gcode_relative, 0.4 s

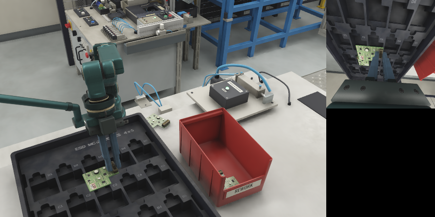R 361 -113 131, 29 -1 -96, 0 100 -2, 10. Camera 893 -258 712, -70 37 -61, 47 88 0

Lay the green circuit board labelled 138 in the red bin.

G91 G1 X-1.2 Y85.7 Z25.7 A-0.9 B-3.4 C1.1 S6.8
